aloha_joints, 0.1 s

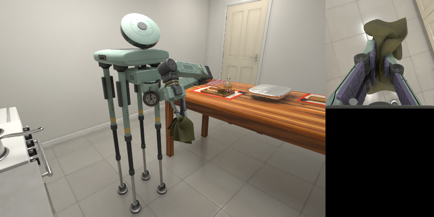R joints -50 109 59 128 -94 -89 -66, 642 -144 1021, 52 -14 -84, -29 -96 -2, 10. Torso joints 587. Camera 1134 -665 1339, -72 60 -35, 65 76 -3
[-0.875, 1.908, 1.024, 2.228, -1.643, -1.561, -1.159, 0.09, 0.587]

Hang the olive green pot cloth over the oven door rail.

[-0.765, 1.878, 1.023, 2.274, -1.606, -1.552, -1.187, 0.05, 0.588]
